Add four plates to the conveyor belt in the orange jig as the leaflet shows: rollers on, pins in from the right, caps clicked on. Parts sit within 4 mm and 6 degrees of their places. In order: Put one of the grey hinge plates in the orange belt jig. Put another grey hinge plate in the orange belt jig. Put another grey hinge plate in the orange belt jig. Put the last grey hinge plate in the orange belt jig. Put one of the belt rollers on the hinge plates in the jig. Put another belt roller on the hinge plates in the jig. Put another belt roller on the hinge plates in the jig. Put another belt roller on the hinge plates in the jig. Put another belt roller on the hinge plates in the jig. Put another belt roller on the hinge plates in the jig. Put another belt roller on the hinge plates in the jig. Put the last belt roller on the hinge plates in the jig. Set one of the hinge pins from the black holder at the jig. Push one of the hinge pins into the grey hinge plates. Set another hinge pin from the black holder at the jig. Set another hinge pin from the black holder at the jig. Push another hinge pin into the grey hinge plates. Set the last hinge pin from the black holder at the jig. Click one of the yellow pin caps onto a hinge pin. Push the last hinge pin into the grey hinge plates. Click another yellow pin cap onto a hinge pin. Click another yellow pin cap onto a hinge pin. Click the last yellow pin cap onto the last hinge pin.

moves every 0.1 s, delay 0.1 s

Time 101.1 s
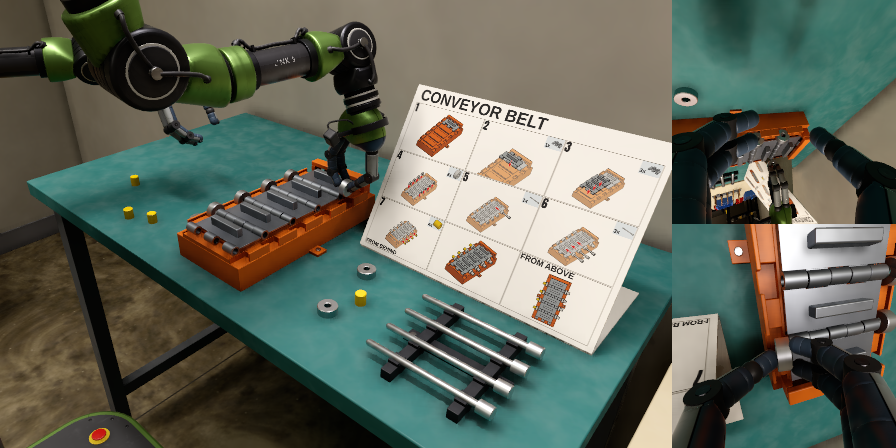C530 R505610483480596518429473564009t500487644i512513646m488513646e436544430 L432599521561579497546467582045t500532645i512470647m488469646e310549476

hold
hold
Rt500510496i500490496m500490496
hold
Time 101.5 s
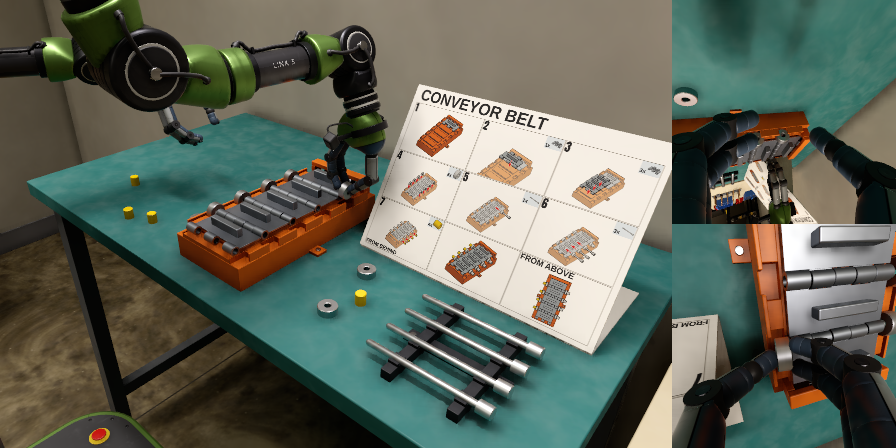C530 R505612483480596518428473564009t500487644i512513646m488513646e436544430 L432599521561579497546467582045t500532645i512470647m488469646e310549476

hold
R499500500
R499502500501501501500
R499503500
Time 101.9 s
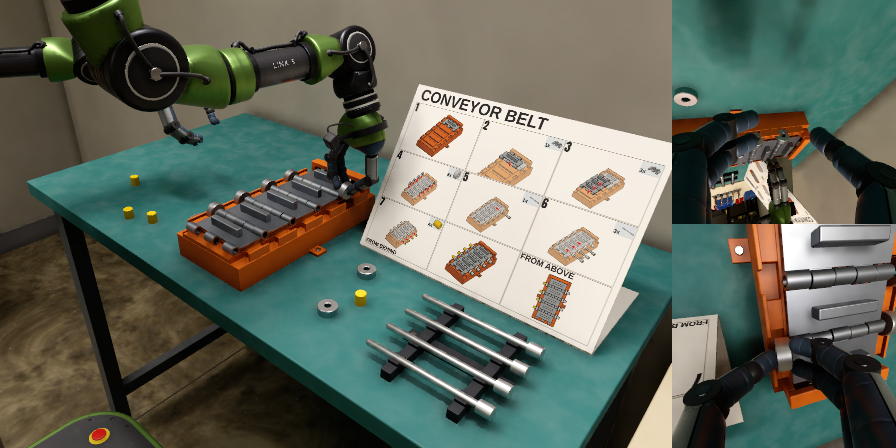C530 R505612483480596518428473564009t500487644i512513646m488513646e436544430 L432599521561579497546467582045t500532645i512470647m488469646e310549476

R500503499
R500503499
R501502498
R500501498498500498500
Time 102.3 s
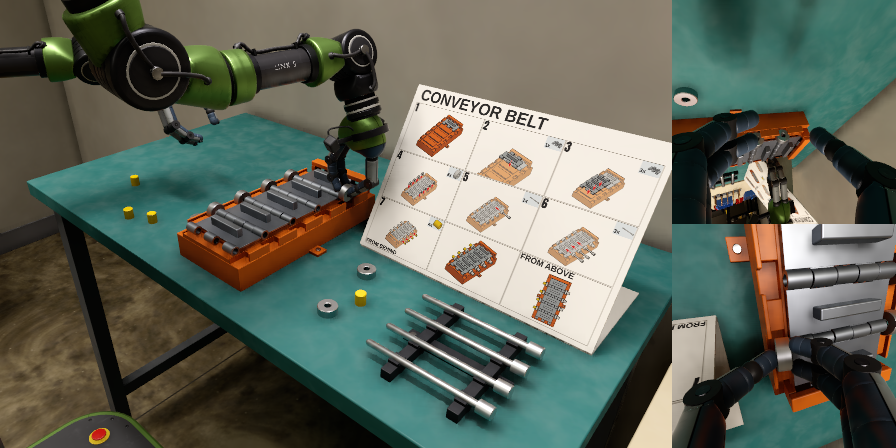C530 R505613483479596519429472565009t500487644i512513646m488513646e436544430 L432599521561579497546467582045t500532645i512470647m488469646e310549476

R499501500495500495500
R496502502493500492500
R495504503492500491500
R495504502493500492500
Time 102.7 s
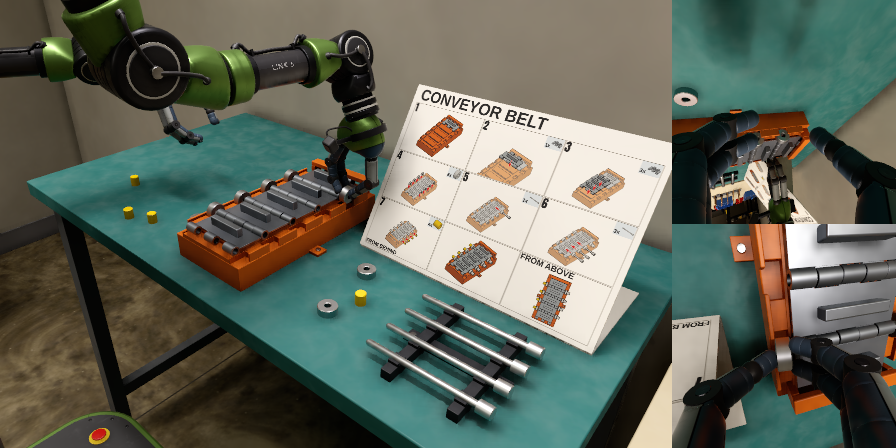C530 R505614483483597515428477566009t500487644i512513646m488513646e436544431 L432599521561579497546467582045t500532645i512470647m488469646e310549476

hold
hold
hold
hold
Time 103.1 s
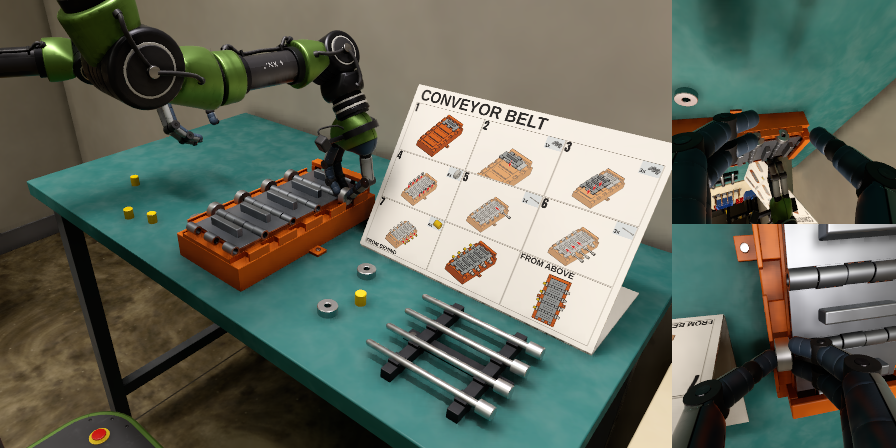C530 R504615483490599509427486567009t500487644i512513646m488513646e434544432 L431599521561579497546467582045t500532645i512470647m488469646e310549476

Rt500507497i500493497m500493497
R499500500t500503499i500497499m500498499
Rt500499500i500501500m500501500
R499498499t500498500i500502500m500502500
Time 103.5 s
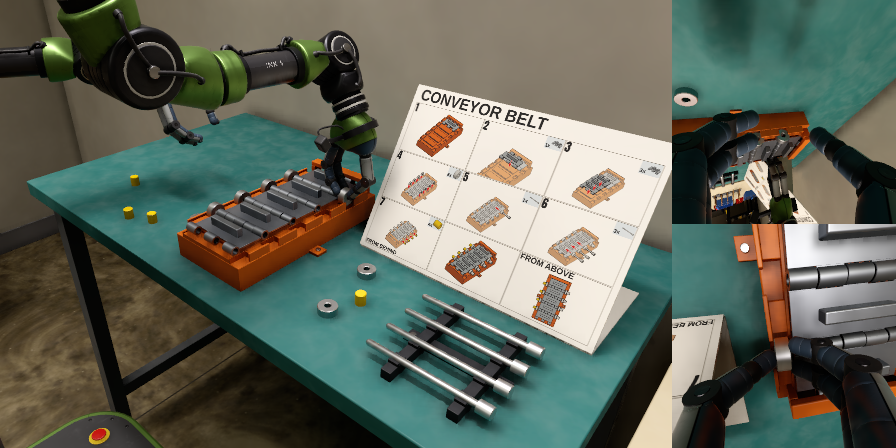C530 R504615483490599509427487567010t500486644i512513645m488513646e434544432 L431599521561579497546467582045t500532645i512470647m488469646e310549476

R499492499t500497500i500504500m500503500
R498485499
R492478500500497499500t500498500i500503500m500503500
R481475501499495498500t500498501i500503501m500503501
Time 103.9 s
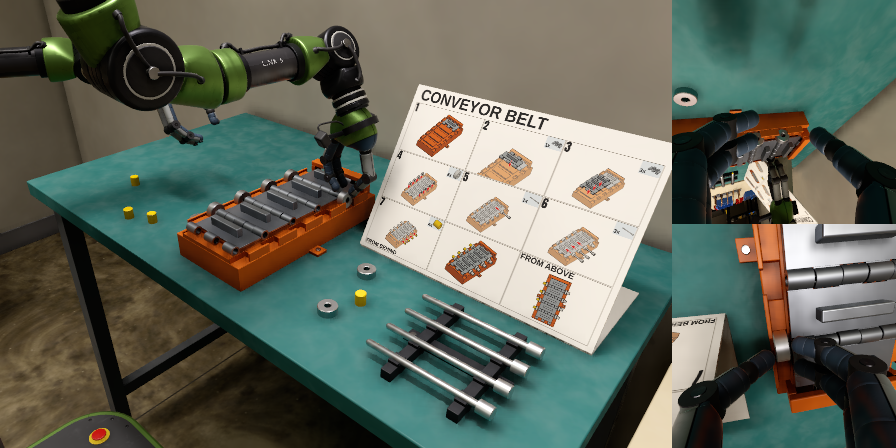C530 R504612483490599509427487567016t500483645i512516645m488516646e434545432 L432599522561579497546467582045t500532645i512470647m488469646e310549476

R461479503498491497500t500498501
R443484505497488496500t500496501i500504501m500503501
R428491507497485496500
R420494508498485497500t500496500i500504500m500504500
